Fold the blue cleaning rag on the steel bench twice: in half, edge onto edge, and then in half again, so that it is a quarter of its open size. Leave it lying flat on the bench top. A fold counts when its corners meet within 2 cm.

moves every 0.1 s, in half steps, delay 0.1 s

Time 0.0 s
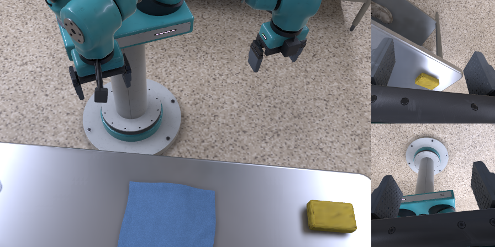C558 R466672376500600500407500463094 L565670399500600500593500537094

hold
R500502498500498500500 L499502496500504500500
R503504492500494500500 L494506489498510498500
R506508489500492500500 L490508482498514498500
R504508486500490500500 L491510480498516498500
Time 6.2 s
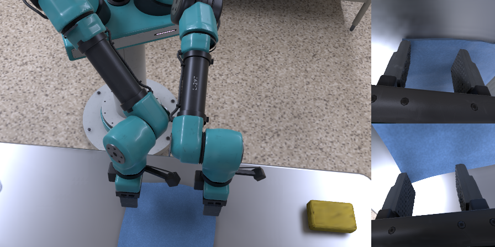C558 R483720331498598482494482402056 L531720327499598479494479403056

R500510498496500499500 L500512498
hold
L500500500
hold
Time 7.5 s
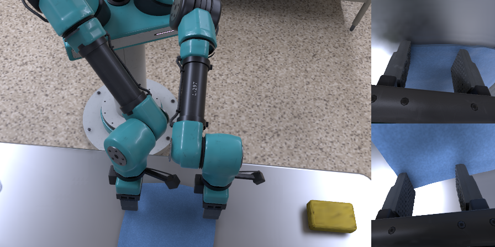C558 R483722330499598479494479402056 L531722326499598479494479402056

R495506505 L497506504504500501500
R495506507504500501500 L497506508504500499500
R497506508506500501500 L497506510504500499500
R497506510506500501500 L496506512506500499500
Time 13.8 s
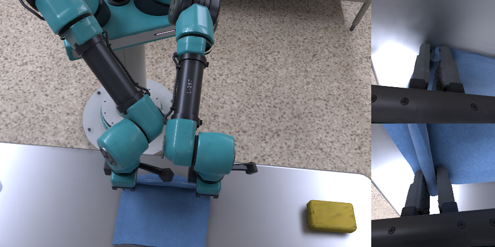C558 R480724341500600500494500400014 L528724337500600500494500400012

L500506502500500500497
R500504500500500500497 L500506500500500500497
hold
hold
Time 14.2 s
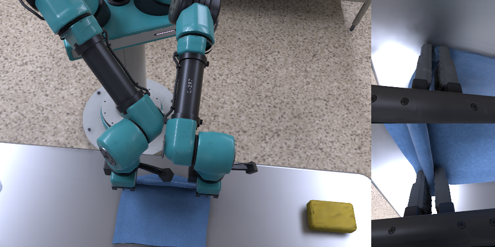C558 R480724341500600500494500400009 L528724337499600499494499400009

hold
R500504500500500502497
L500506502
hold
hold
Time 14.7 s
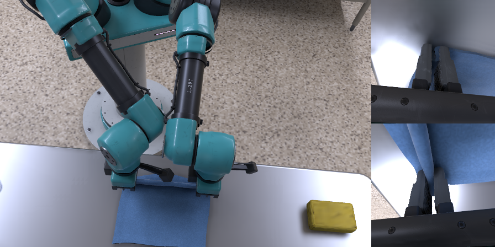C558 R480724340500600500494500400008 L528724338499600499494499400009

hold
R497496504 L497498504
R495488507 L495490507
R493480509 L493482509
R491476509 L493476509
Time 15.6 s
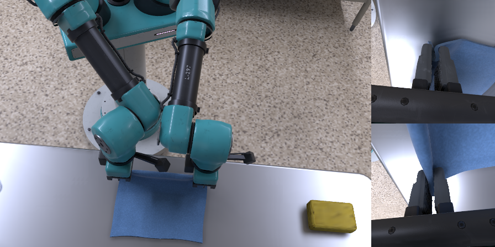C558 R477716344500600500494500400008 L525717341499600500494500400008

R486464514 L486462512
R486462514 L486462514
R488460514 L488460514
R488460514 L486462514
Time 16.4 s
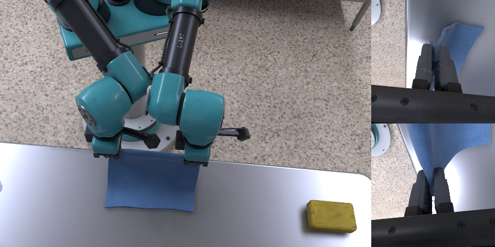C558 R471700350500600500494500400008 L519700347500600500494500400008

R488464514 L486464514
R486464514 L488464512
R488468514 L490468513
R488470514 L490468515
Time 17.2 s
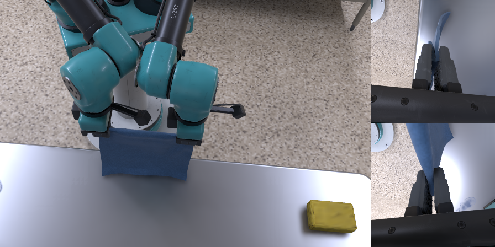C558 R466686356499600500494500400008 L514686352499600500494500400008

L497488506
hold
R500500500
hold
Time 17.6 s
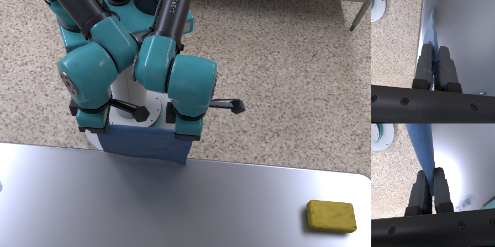C558 R465684356499600500494500400008 L514684353499600500494500400008

hold
hold
hold
hold
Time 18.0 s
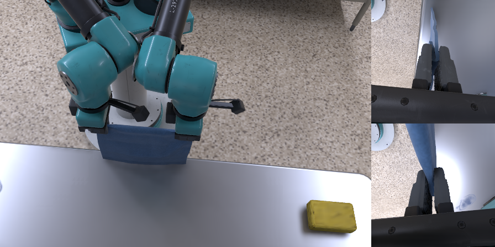C558 R465684356499600500494500400008 L514684353499600500494500400008

hold
hold
hold
hold
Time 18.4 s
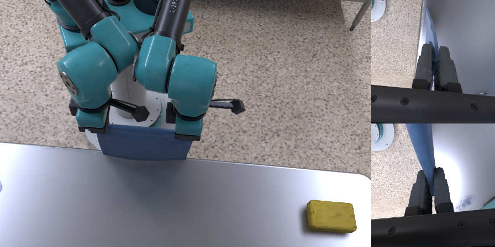C558 R465684356499600500494500400008 L514684353499600500494500400008

hold
hold
hold
hold
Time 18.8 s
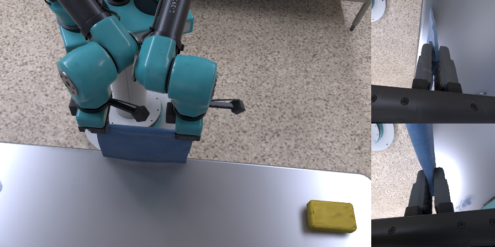C558 R465684356499600500494500400008 L514684353499600500494500400008

hold
hold
hold
hold
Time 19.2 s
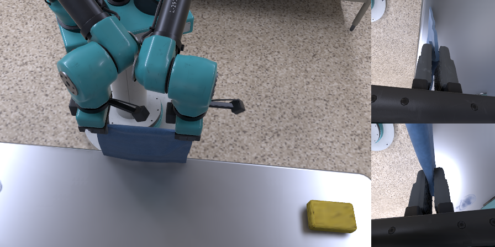C558 R465684356499600500494500400008 L514684353499600500494500400008

hold
hold
hold
hold
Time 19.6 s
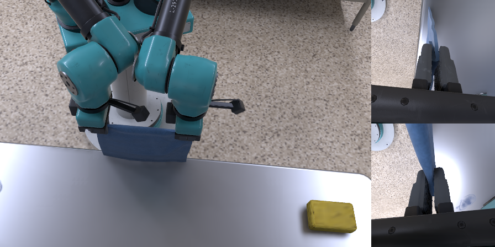C558 R465684356499600500494500400008 L514684353499600500494500400008

hold
hold
hold
hold
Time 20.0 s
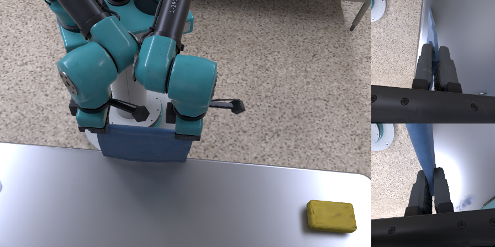C558 R465684356499600500494500400008 L514684353499600500494500400008

hold
hold
hold
hold
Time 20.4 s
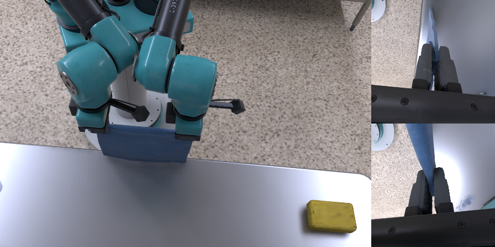C558 R465684356499600500494500400008 L514684353499600500494500400008

hold
hold
R499502492498500500500 L499502492
R498504486 L498504484498500500500
R499506482498500500500 L499506480
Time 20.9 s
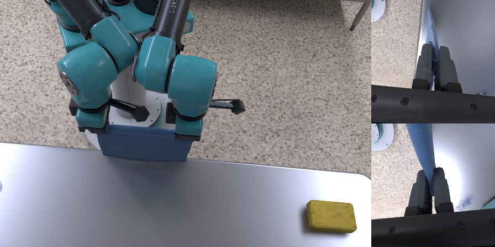C558 R465684356500600500494500400008 L514684353499600500494500400008

R499506480496500499500 L499506478496500499500
R499508478496500499500 L499510476496500499500
R499510478494500501500 L499510476494500499500
R499514476494500501500 L499514476494500501500
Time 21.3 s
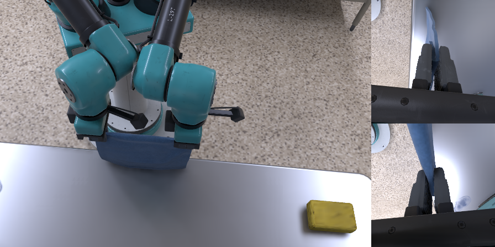C558 R465686351500600498494498400008 L513686348500600497494497400008

R499516476494500501500 L499516476492500501500
R498520473492500501500 L498524473492500501500
R498522473490500501500 L496522473490500501500
R498526473488500500500 L498524473490500501500
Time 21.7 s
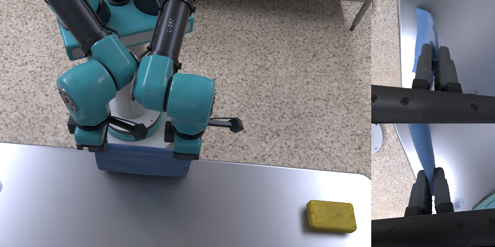C558 R465689346499600493494493400008 L513690343499600492494492400008

R499528476488500500500 L498526473488500500500
R500528474488500500500 L498528473488500500500
R500528472488500500500 L498526475488500500500
R498528473490500501500 L498526475490500501500
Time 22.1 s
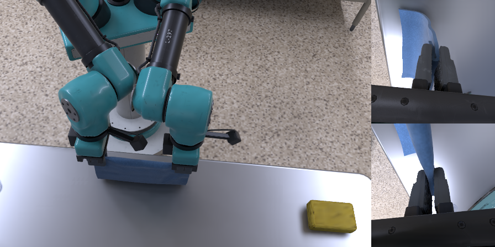C558 R464695340499599484494484401008 L513695337499599484494484401008

R498526475490500501500 L498526473490500501500
R498524475488500500500 L499528476488500500500
R499522476488500500500 L499524478488500500500
R499524478490500501500 L499524478490500501500
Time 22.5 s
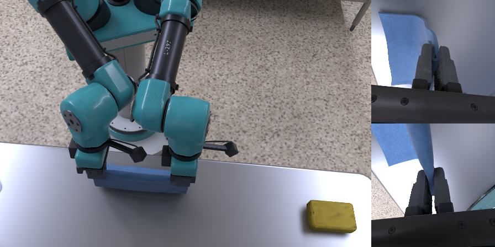C558 R464701334498597476494476403008 L512701331499597476494476403008

R499524480490500501500 L499524476490500501500
R499522482490500501500 L499524480490500501500
R499520482492500501500 L498520484492500501500
R498520484492500499500 L498518484492500501500
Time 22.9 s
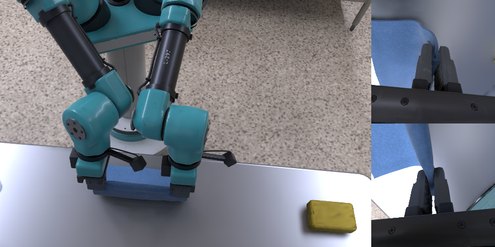C558 R464706330498595469494469405008 L512706327498595469494469405008

R498518486492500499500 L498516484492500501500
R498516488494500501500 L498516486494500501500
R500512488494500501500 L502514488494500501500
R499506492
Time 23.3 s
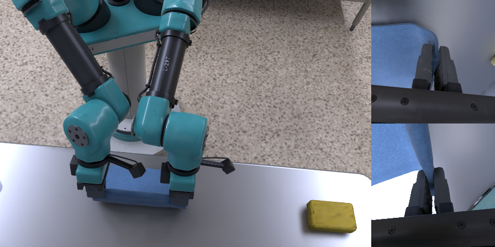C558 R463710327498593464494464407008 L512710323498593464495464407008

hold
R500500500
hold
hold
R500504502498500500500 L500506502498500500500
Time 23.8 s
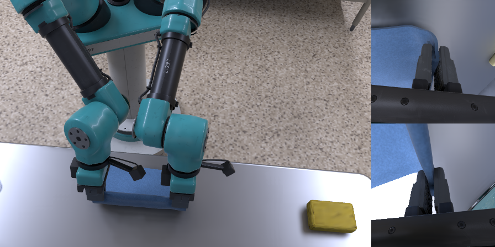C558 R463711326497593463494463407008 L512711323497593462495462408008

R499510504496500499500 L499512504496500499500
R499514508496500499500 L499514506496500499500
R499514510 L501512510
R501510510 L502508512
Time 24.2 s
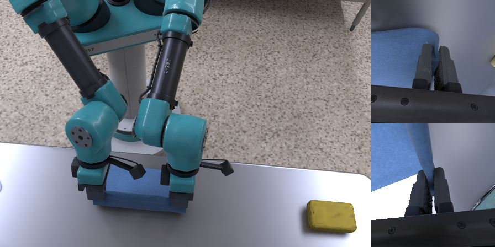C558 R463713327498592460494460408008 L512713324498592460494460408008

R500508512 L502506514502500500500
R499506518506500501500 L499508518506500501500
R501506522512500500500 L499506522512500500500
R503504523514500500500 L501504524514500498500
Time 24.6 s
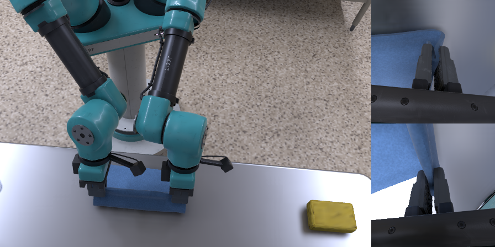C558 R463714330497593463494463407008 L512715327497593463495463407008

R502502525516500498500 L501504524516500498500
R501502524518500499500 L502502525518500499500
R499502522520500499500 L501502522520500499500
R501502522522500499500 L501502520522500499500
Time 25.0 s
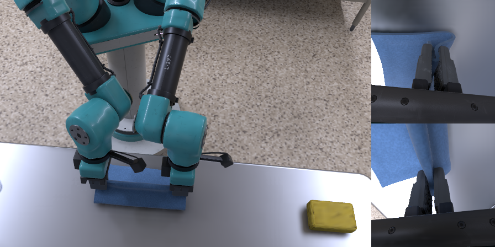C558 R463715335499597475494475403008 L512715332499597475494475403008

R501502520522500499500 L499502518522500499500
R501500518522500499500 L499500518520500499500
R502498516520500499500 L500500516520500499500
R500500512518500499500 L500500514520500499500
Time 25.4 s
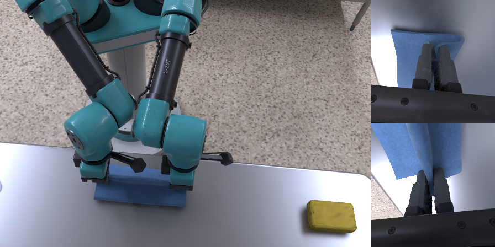C558 R464715339499600491494491401008 L512715336499600490494490401008

R501502510516500500500 L500500512516500498500
R501502506510500499500 L501502506508500499500
L502500502
L500500500502500500500
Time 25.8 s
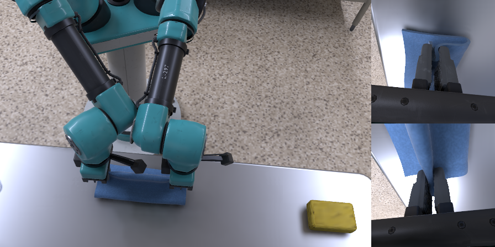C558 R464715341500600500494500400008 L512716338500600499494499400008

hold
hold
hold
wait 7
R500504500 L500504500
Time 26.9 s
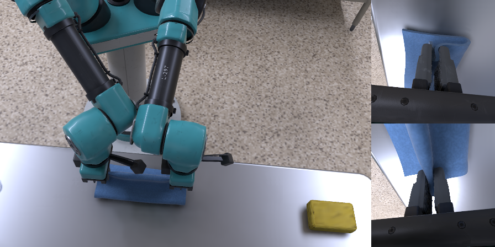C558 R464715341500600500494500400008 L512716338500600500494500400008

R498506500 L502508500
R498510500 L502512498
R498512498 L500512498
R501512496 L501514496
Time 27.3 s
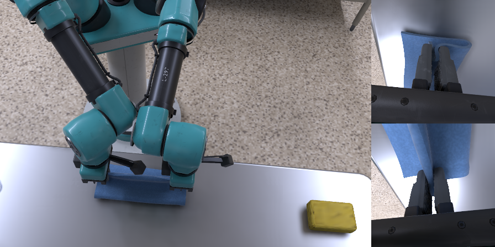C558 R464717341500600500494500400008 L513717338500600500494500400008

R501512494 L501512494
R499512492 L501512492
R499512492 L499510490
R501506494 L497512490
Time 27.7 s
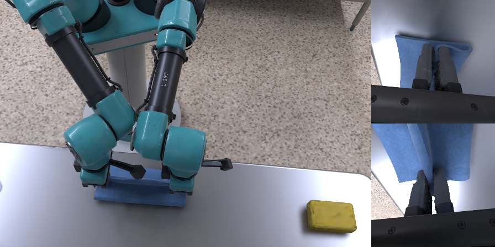C558 R464719340500600500494500400008 L513720337500600500494500400008

R501502496 L497510490
L499506494
hold
hold
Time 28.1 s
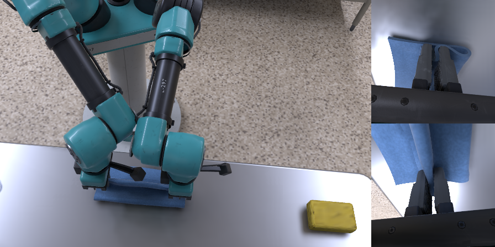C558 R464720339500600500494500400008 L512722335500600500494500400008

R500504498 L500502498
R498506498 L500504498500500502500
R499508496500500498500 L501506496
R501510496 L499506496500500502500
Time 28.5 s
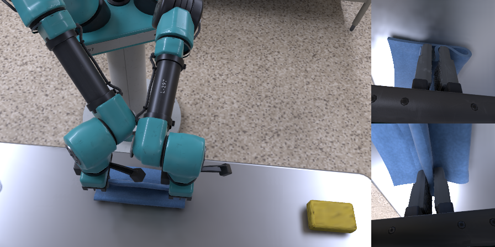C558 R464721339500600500494500400008 L512722335499600500494500400008

R499512494500500498500 L499508496500500502500
R499508496500500498500 L501506496500500502500
R500504498500500498500 L500504498500500502500
R500502498
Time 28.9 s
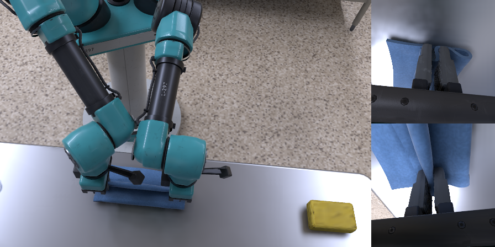C558 R464723338502600500494500400008 L512723334498600500494500400008

hold
hold
R499502504500500500506 L502502502500500500506
R499502508500500500513 L501500504500500500513
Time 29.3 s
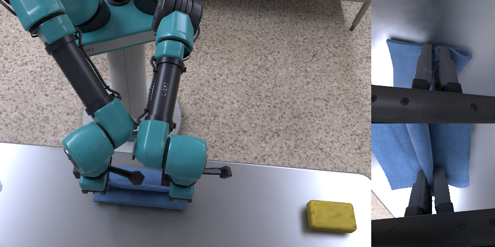C558 R464723338502600500494500400008 L512723334497600500494500400008

R501500508 L501500508
R501500508500500500508 L499502508500500500509
R501502510 L501502508
R501502508500500500507 L501502508500500500508
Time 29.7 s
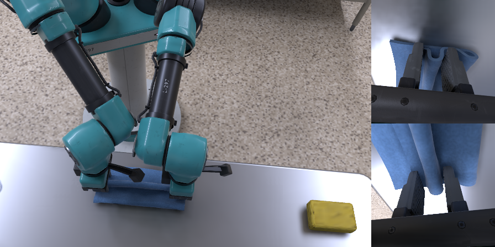C558 R464723339503600500494500400029 L512723336497600500494500400027

R501500508 L501502508
R501502508500500500507 L501502508500500500507
R501502508 L501500508
R501502508500500500506 L501500508500500500506
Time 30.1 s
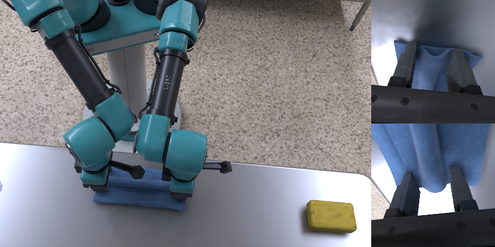C558 R464723341503600500494500400042 L512723337497600500494499400042

R501502508 L501502506
R501502506500500500506 L501500506500500500506
R499502506 L499502506
R499500506 L499500506
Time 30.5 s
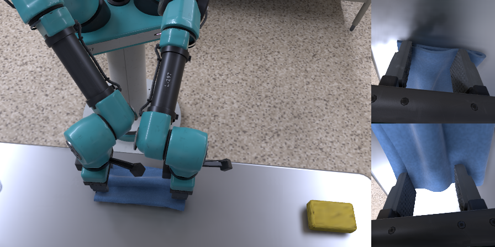C558 R464723343503600500494500400054 L512723339497600500494499400054

R499500506
hold
hold
hold
R500502502500500500506
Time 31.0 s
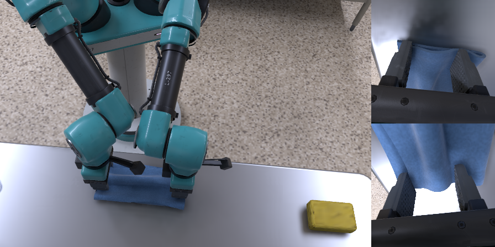C558 R464723344503600500494500400054 L512723340497600500494499400054

R501502504500500500512 L500502500500500500505
R501500506 L502502502
R501500506 L501502504
hold
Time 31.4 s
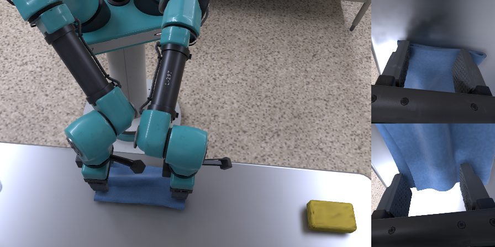C558 R464723345503600500494500400066 L512723340497600500494499400058

hold
R500500500
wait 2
R500494500498500500500
R502486498496500501496
R501484492
